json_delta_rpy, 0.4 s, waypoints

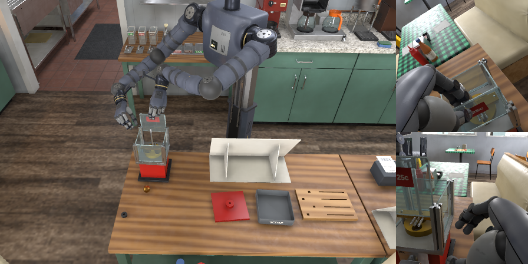R 561 -157 999, -18 65 -74, 79 54 28, 41, tips 15 19 124, 24 75 125, 6 75 125, -10 40 66, -21 39 60. L 511 -41 1097, 17 -11 -98, -70 -71 -4, 0, tips 16 -41 124, 23 -54 125, 7 -54 125, -10 -43 56, -22 -41 51. Base. Camera 1126 972 2000, -51 -56 -65, -75 66 1

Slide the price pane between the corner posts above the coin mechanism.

{"right": {"position": {"x": -0.1, "y": 0.1, "z": 0.1}, "thumb": {"thumb_x": 0.1, "thumb_y": -0.5, "thumb_z": 0.0}, "index": {"index_x": 0.0, "index_y": 0.5, "index_z": 0.0}, "middle": {"middle_x": -0.1, "middle_y": 0.6, "middle_z": 0.0}, "ring": {"ring_x": 0.0, "ring_y": -0.1, "ring_z": 0.0}, "little": {"little_x": 0.1, "little_y": -0.1, "little_z": 0.0}}, "left": {"position": {"x": -1.4, "y": -0.1, "z": -29.6}, "rotation": {"roll": 0.5, "pitch": 0.1, "yaw": 0.0}, "thumb": {"thumb_x": 2.8, "thumb_y": -20.0, "thumb_z": -8.2}, "index": {"index_x": -2.2, "index_y": 10.1, "index_z": -4.0}, "middle": {"middle_x": -1.5, "middle_y": 10.2, "middle_z": -4.9}, "ring": {"ring_x": -0.1, "ring_y": -0.3, "ring_z": -0.2}, "little": {"little_x": 0.7, "little_y": 0.8, "little_z": 0.5}}, "base": {"forward": 0.0, "left": 0.2, "turn_left": 0.0}}
